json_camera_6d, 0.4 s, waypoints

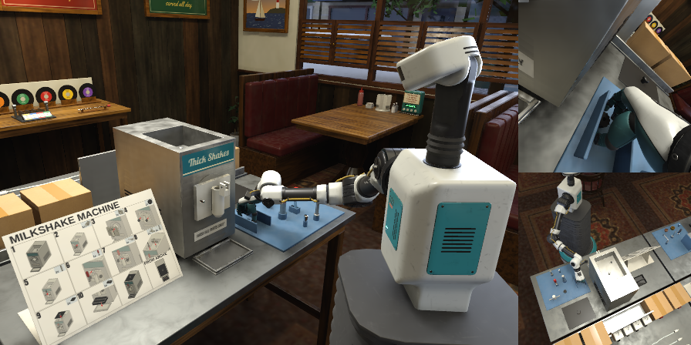R -49 194 1520, -2 93 37, -74 -26 62, 30, tips 15 16 124, 15 78 125, 6 43 74, -10 40 66, -22 39 59. Base. Camera 759, 3 -93 -36
{"arm": {"position": [-0.049, 0.194, 1.520], "rotation": [-0.673, 0.255, -0.694, -0.739, -0.263, 0.620], "gripper": 0.030, "thumb": [0.015, 0.016, 0.124], "index": [0.015, 0.078, 0.125], "middle": [0.006, 0.043, 0.074], "ring": [-0.010, 0.040, 0.066], "little": [-0.022, 0.039, 0.059]}, "base": [0.000, 0.000, 0.000]}

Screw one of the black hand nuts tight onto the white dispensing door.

{"arm": {"position": [-0.050, 0.195, 1.520], "rotation": [-0.673, 0.255, -0.694, -0.739, -0.263, 0.620], "gripper": 0.024, "thumb": [0.015, 0.020, 0.124], "index": [0.015, 0.073, 0.125], "middle": [0.006, 0.043, 0.074], "ring": [-0.010, 0.040, 0.066], "little": [-0.021, 0.039, 0.059]}, "base": [0.000, 0.000, 0.000]}
